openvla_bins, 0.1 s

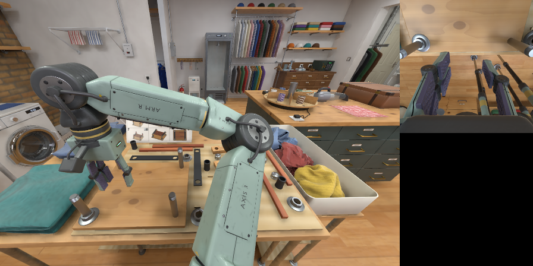R -224 126 360, -1 85 53, 100 1 0, 52. Base. Camera 510, 0 -85 -52

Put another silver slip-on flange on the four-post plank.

150 129 128 128 128 128 110 128 128 128
